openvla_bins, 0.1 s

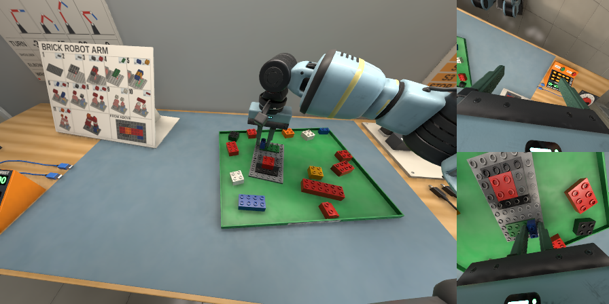R 114 -35 496, 0 70 71, -97 -19 18, 21. L -364 -10 72, 0 70 71, -100 7 -6, 110. Base. Head -5 45. Camera 363, 0 -70 -71

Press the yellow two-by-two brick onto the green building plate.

128 127 127 128 128 128 68 128 128 128 128 128 128 255 128 128 128 128 128
